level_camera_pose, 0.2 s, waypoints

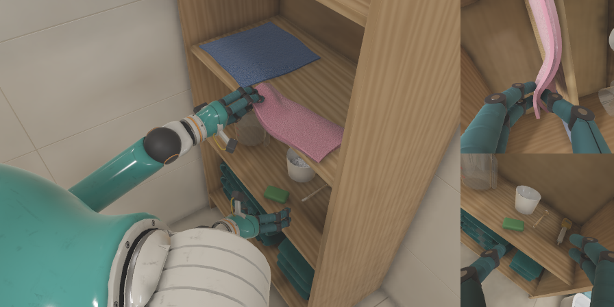R 44 807 566, 59 49 64, 81 -39 -45, 93, tips 0 -56 146, 12 55 147, -12 55 147. L 20 547 687, 78 5 62, -27 93 26, 3, tips 0 12 147, 12 -9 149, -12 -6 148. Camera 933, -4 72 69, 100 6 0
R511702391559549564581461455093t500500500i500500500m500500500 L505637422578505562473593526003t500500500i500500500m500500500

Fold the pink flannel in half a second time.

R511704393556552565583465456094 L508632419579503562461580545000t500494498i500505498m500505498
